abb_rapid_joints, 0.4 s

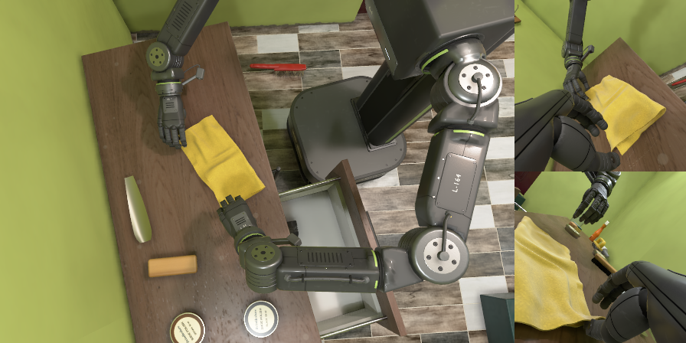R joints 89 5 -136 47 -147 -43 -112, 627 68 822, 8 47 -88, 15 86 48, 20, tips 13 25 104, 17 57 105, 3 59 105, -11 55 102, -23 57 92. L joints 81 64 -86 81 130 -66 -73, 531 299 887, 4 -14 -99, -21 97 -15, 30, tips 13 -18 105, 18 -61 106, 3 -61 105, -11 -61 102, -23 -63 92. Torso joints 638. Camera 528 391 1719, -7 -21 -98, -96 27 1
T_ROB_R: MoveAbsJ [89.3,5.0,-135.7,46.9,-147.3,-42.6,-112.0], vmax, fine, tool0;
T_ROB_R: g_MoveTo 20.0;
T_ROB_R: Set_thumb [12.9,25.2,103.7];
T_ROB_R: Set_index [17.5,57.0,104.9];
T_ROB_R: Set_middle [3.4,58.7,105.2];
T_ROB_R: Set_ring [-10.7,55.1,102.0];
T_ROB_R: Set_little [-23.2,56.8,91.8];
T_ROB_L: MoveAbsJ [80.9,64.4,-85.9,81.0,129.6,-66.3,-72.6], vmax, fine, tool0;
T_ROB_L: g_MoveTo 29.8;
T_ROB_L: Set_thumb [12.8,-18.4,104.8];
T_ROB_L: Set_index [17.8,-60.6,105.6];
T_ROB_L: Set_middle [2.9,-61.0,105.3];
T_ROB_L: Set_ring [-10.7,-61.3,102.2];
T_ROB_L: Set_little [-22.7,-62.9,92.1];
Set_torso [638.0];

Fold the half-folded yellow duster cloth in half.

T_ROB_R: MoveAbsJ [89.4,5.9,-135.7,47.8,-147.4,-42.7,-112.6], vmax, fine, tool0;
T_ROB_R: g_MoveTo 7.6;
T_ROB_R: Set_thumb [12.9,30.3,104.7];
T_ROB_R: Set_index [17.5,48.4,105.8];
T_ROB_R: Set_middle [3.4,49.8,105.7];
T_ROB_R: Set_ring [-10.7,48.2,102.0];
T_ROB_R: Set_little [-23.0,50.2,91.8];
T_ROB_L: g_MoveTo 30.0;
T_ROB_L: Set_thumb [12.8,-18.2,105.0];
T_ROB_L: Set_index [17.7,-60.7,105.7];
T_ROB_L: Set_middle [3.0,-61.0,105.3];
T_ROB_L: Set_little [-22.7,-63.1,92.1];
